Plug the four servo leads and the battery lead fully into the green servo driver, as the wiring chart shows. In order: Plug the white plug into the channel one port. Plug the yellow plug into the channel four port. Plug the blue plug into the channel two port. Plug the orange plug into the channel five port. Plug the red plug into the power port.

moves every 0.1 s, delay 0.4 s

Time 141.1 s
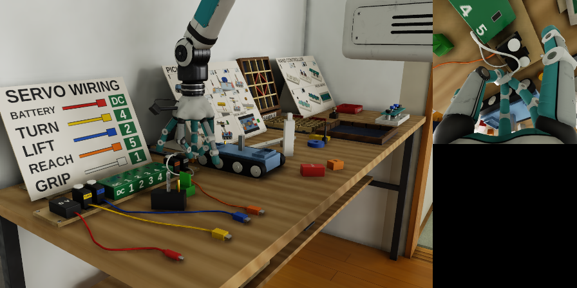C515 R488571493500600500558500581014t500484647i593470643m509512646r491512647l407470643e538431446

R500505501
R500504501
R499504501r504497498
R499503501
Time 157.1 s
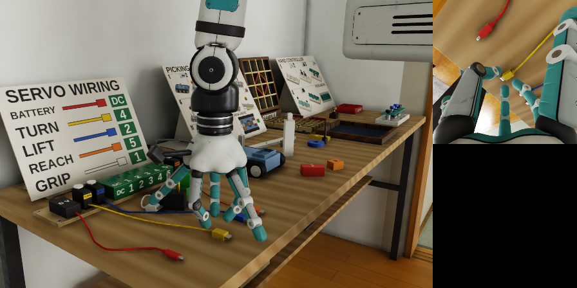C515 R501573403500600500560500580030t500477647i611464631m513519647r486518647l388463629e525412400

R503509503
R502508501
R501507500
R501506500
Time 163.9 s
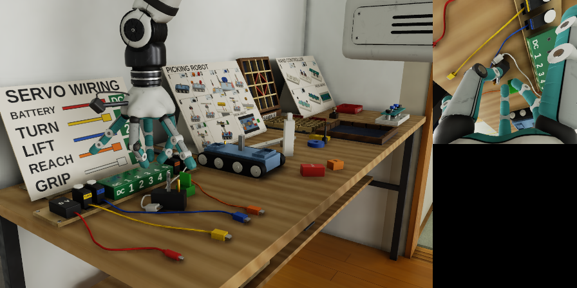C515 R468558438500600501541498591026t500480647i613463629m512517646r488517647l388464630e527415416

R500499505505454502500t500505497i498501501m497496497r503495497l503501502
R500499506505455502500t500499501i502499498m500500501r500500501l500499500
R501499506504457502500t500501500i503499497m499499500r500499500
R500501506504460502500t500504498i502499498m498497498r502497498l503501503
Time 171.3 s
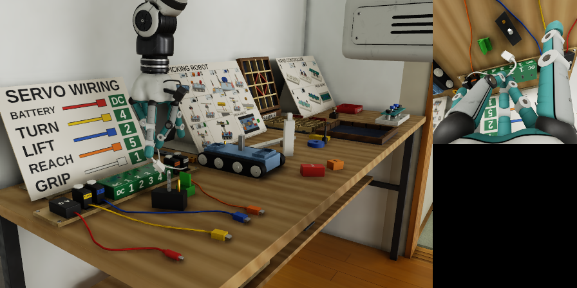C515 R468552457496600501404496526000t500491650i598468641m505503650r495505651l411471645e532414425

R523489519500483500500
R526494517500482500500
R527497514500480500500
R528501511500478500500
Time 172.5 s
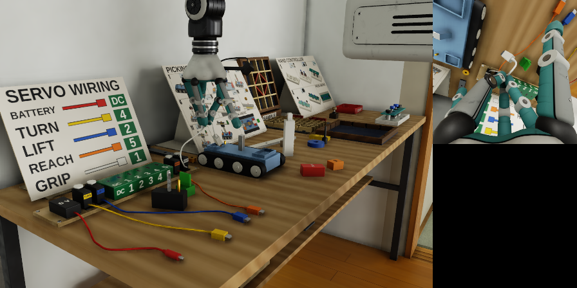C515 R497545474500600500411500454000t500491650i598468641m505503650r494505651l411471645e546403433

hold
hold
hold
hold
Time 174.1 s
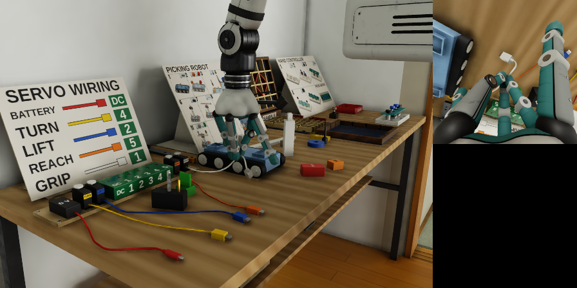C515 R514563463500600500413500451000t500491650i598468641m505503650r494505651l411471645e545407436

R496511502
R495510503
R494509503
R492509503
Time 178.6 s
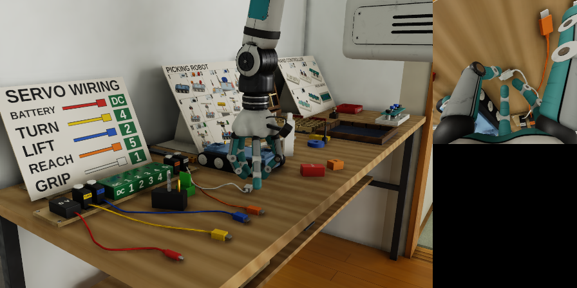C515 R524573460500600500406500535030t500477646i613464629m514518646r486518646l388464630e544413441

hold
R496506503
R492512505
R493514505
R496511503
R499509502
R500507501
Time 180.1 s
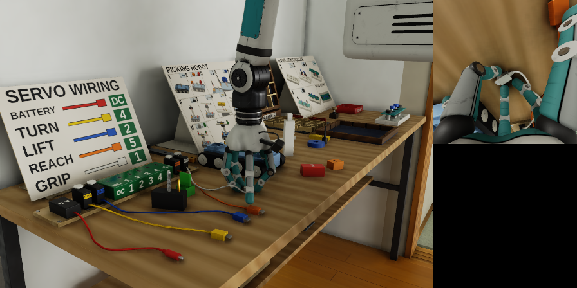C515 R520582462500600500406500534029t500477646i613464629m514518646r486518646l388464630e541421444

Rt500504500m497497500r503497500
Rt500504500m497497500r503497500
Rm498497500r502497500
Rt500504500m498497500r502496500
Rt500499500m498497500r499500500
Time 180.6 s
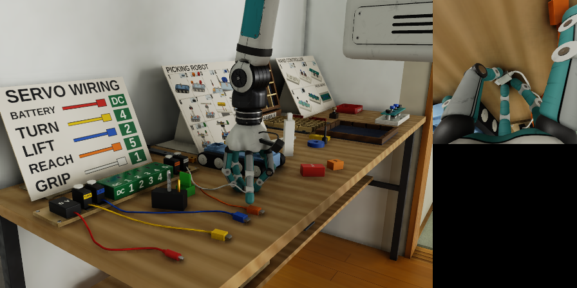C515 R520582462500600500406500534023t500480646i613464629m512516646r488516646l388464630e541421444

Rt500501500m500499500r500499500
Rt500503498i498500501m499498498r502497498
Rt500506497i495501505m498497498r503496498l504501503
Ri494502505l506502506
Ri494502505l506502505
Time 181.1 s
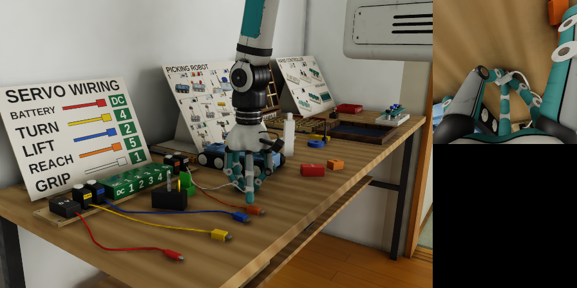C515 R520582462500600500406500534017t500483647i613464629m509512647r490513647l388464630e541421444

Ri493502505l506502505
Ri497501503l506502505
Rl506502505
hold
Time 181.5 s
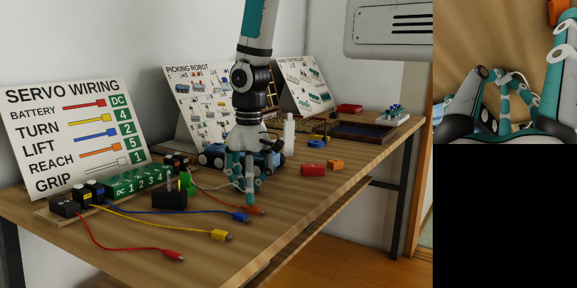C515 R520582462500600500406500534015t500484646i609465633m509512646r492512646l392465633e541421444

Ri499500501r500497499l501500501
Rt500502499m500498499r500499499l499500499
Rt500499500i499500500m500501500r500501500
Rr500501500
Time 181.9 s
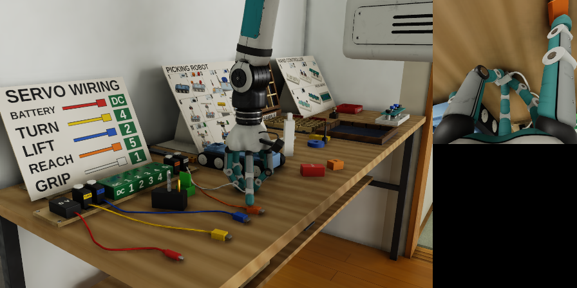C515 R520582462500600500406500534014t500484646i605466636m508512646r492512646l398467639e541421444

Rt500499500i501500500m501501500r499501500l497499498
Rt500499500m501501500r499501500
Rt500498500m502502500r498502500
Rt500494500i499500501m504504500r496504500
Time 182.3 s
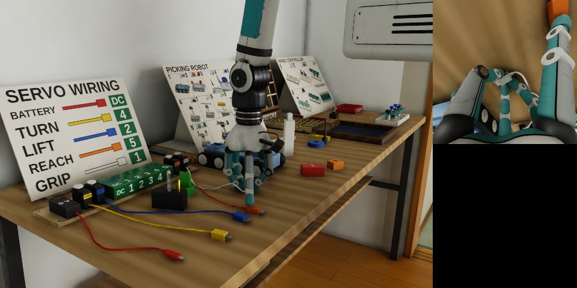C515 R520582462500600500406500534015t500483646i604466637m508513646r492513646l401468640e541421444

Rt500493500m504505500r496505500
Rm504505501
Rt500496501r498503501
Ri507498494m503503501r498502501l490496491
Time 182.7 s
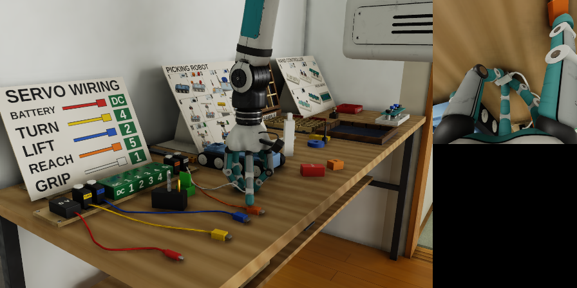C515 R520582462500600500406500534018t500482645i605466636m509514646r491514645l398467638e541421444

Rt500501500m501500500r500499500
Rt500506498i504499496m497495498r503495498l494498494
Rt500512494i498501502m493491495r506491495l501500500
Rt500513493i494502505m492490494r507490494l504502504
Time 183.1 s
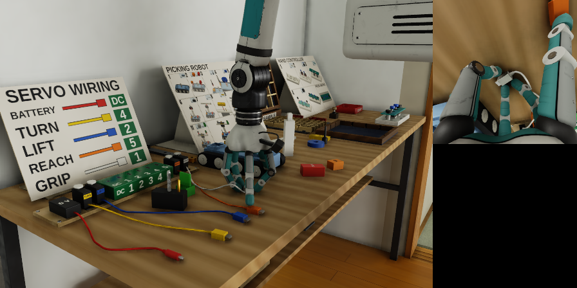C515 R520582462500600500406500534028t500477645i605465636m512517645r488518645l397467638e541421444

Rt500508496i494502505m495493496r504494496l504502504
Rt500499501i494502505m501500501r499500501l506502505
Rt500497502i494502505m503502502r497502502l505501503
R501498500t500497502i494502505m503502502l502500501
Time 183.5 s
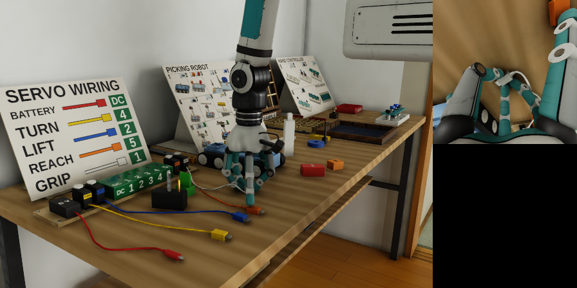C515 R520582462500600500406500534016t500484643i609464632m509513643r491513643l395466636e540421444

R501498499i496501503r498502502
R501499497t500498501i499500501m502503501r498503501l499500499
R500500497t500496502i512496489m503505502r497505502l487496489
R500501498r497504502
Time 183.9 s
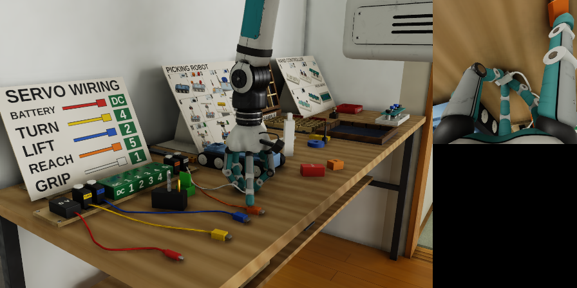C515 R520582462500600500406500534016t500482643i606466635m508513643r491513643l400468640e540421444

Ri510497491
Ri502499498
Rm502501501
Rt500498501i498501502
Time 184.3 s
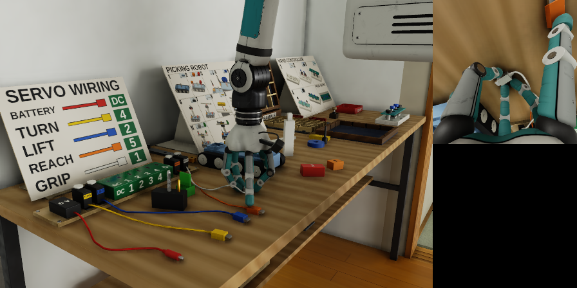C515 R520582461500600500406500534025t500479646i608465633m512516645r488517645l395466636e540421443

Rr498502501
R502501500t500502501m499499501r501499501
Rt500503501m498497501r502497501
Rt500504501
Rt500505500m497496500r503496500
Rt500505500m497496500r503495500
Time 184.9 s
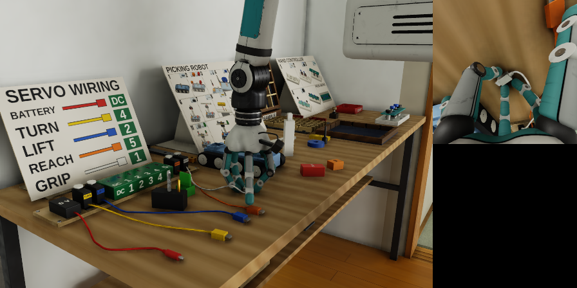C515 R520582461500600500406500534027t500478646i613463629m513517646r487517646l388463629e540421443

Rt500505500m497496500r503495500
Rt500501500m497496500r500499500
Rt500503499m499498499r501498499
Rt500506497i497501502m497496497r503495497l502501502
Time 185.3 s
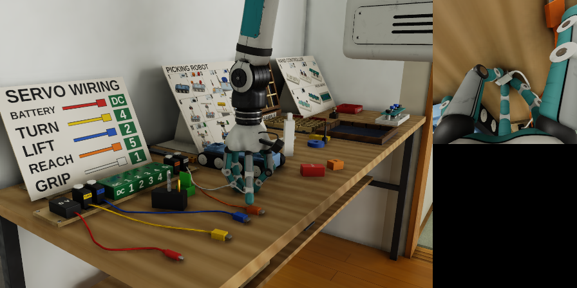C515 R520582461500600500406500534021t500482647i612464629m511515647r489515647l388463629e540421443

Rt500507496i494502505r504495497l504501504
Rt500507496i494502505m497495497r504494497l506502505
Ri494502505l506502505
Ri494502505l506502505
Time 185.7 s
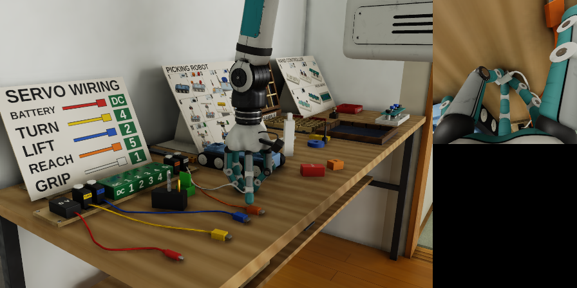C515 R520582462500600500406500534016t500484647i612464629m509513647r490513647l388463629e540421443

Ri494502505l506502505
Ri494502504r502495498l506502504
R500496500500501500500i494502504l506502504
R498487502500502500500l506502504
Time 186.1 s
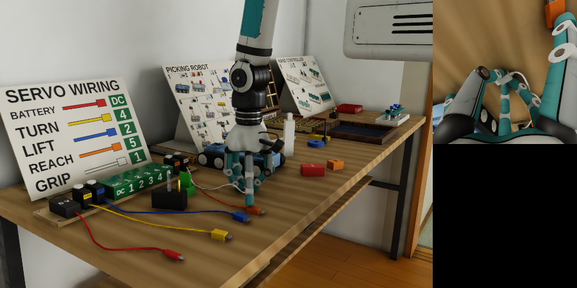C515 R520582461500600500406500534014t500484647i606466635m509512647r492512647l394465634e540421443

R494480506500507500500i494502504m498495498l506502504
R490478510500516500500i495502503l506502503
R485480516500526501500
R480480520500536500500
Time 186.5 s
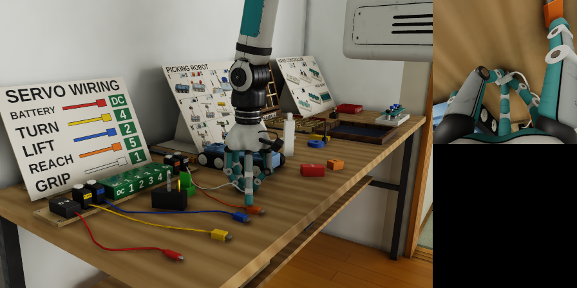C515 R520581462500600500406500535015t500484647i600468639m509512647r491512647l400468639e540421443

R476482523500542500500
R475487524500544500500
R475493525500545500500
R475495525500546500500
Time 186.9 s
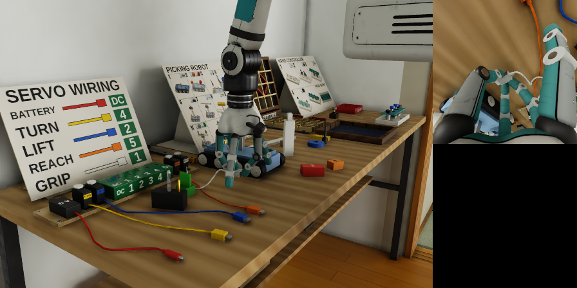C515 R514572467500600500420500560015t500484647i595469642m509512647r491512647l407470643e542415441

R475496525501546501500
R475497525501545501500
R476499523500543500500
R478501521500539500500
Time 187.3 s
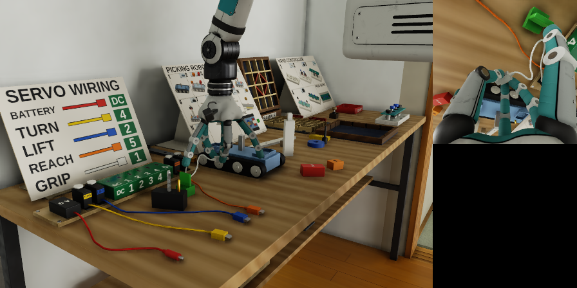C515 R503568477501600500474500597015t500484647i595470642m509512647r491512647l407470643e542417442

R483502517501532501500
R488502512501524501500
R493500508500515501500t500506497i498500501m499494497r502494497
R497499503500507500500
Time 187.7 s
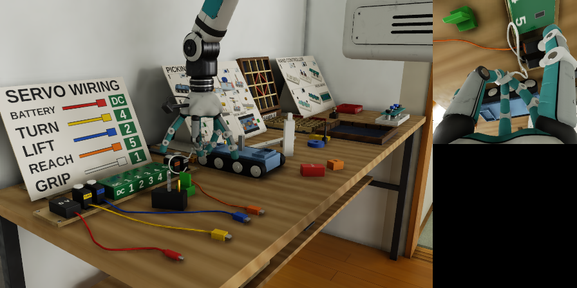C515 R492567488501600500538500593015t500484647i595470642m509512647r491512647l407470643e539424444

hold
hold
hold
R502502500
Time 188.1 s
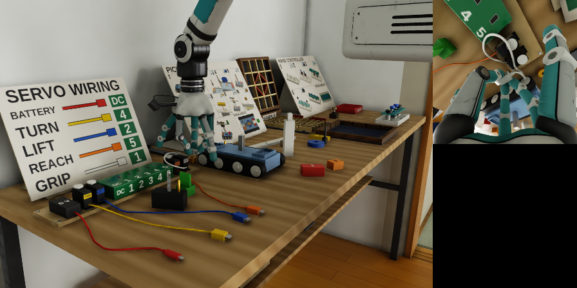C515 R487568492500600500564500577014t500484647i594470643m509512647r491512647l407470643e538430446

R502505500
R501507500
R501506500
R502507500
R502508500
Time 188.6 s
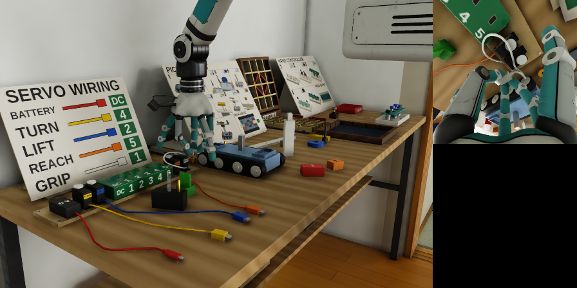C515 R487568492500600500565500576014t500484647i593470643m509511647r492512647l407470643e538430446

R502508500t500507497m499496498r501494497
R501506500
R500505500
R499504501m497497498r503496498
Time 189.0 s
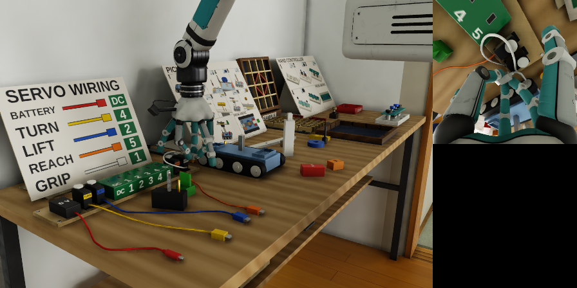C515 R487572492500600500565500576014t500484647i593470643m509511646r492512647l407470643e537433446

R499504501
R499504502
R499504501
R499503501
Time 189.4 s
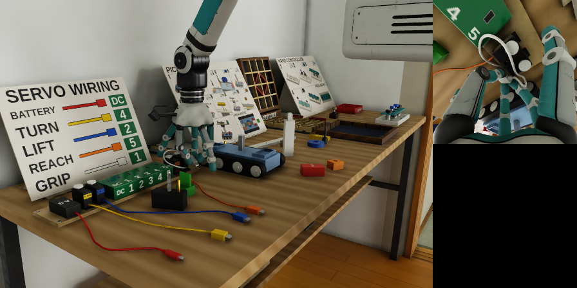C515 R487575492500600500565500576013t500484647i593470643m508511646r492511646l407470643e536435447

Rt500505498i502499499m500497499r501497498l498499499
Ri503499498m499497499r502496498l497499499
R500499501t500506497m499496498
Rt500507496i501500499r503495497l499500500
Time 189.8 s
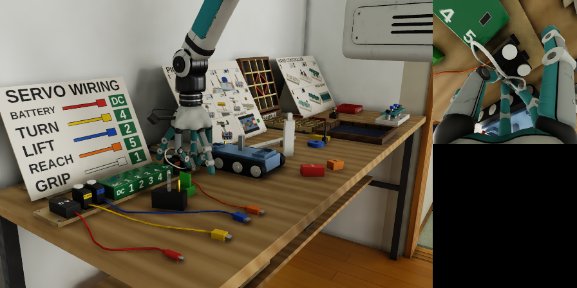C515 R486577493501600500565500576013t500485647i593470643m507512646r492512647l407470643e536438447

R501499501i499500500l501501501
R503497499i498501501l502501501
R505493498t500507497
R505486498t500506497r502497498
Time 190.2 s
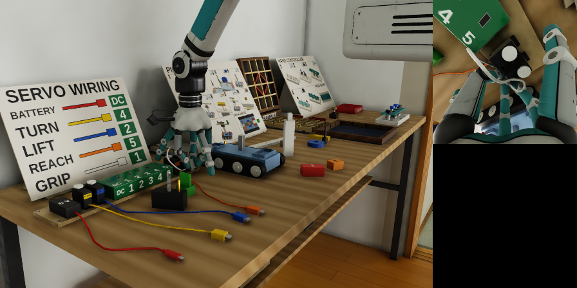C515 R486578493501600500565500576013t500484647i595469642m507512646r492512647l404469642e536438447

R503480498500499500500t500504498i502499499m498496498r501499499l498499499
R499475497500491500500i504499498l496499498
R495473494500481500500l496498497
R491477492500469501500i503499498m497496498l497499498
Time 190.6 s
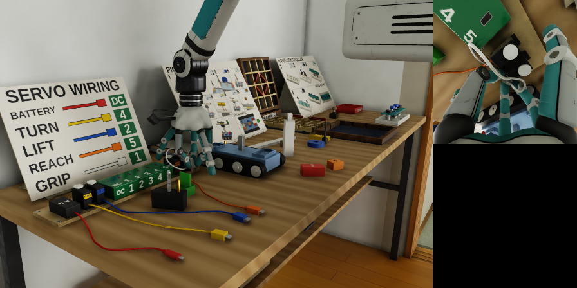C515 R487577493500600500565500576012t500486646i594469642m509512646r493510646l406470643e536437447

R487484490500458501500t500505498i501499499
R485491489500453501500t500506497i499500500m496495497r502498499l501500501
R484494489500453501500i498501502l503501502
R485497489499453501500i497501502l504501502
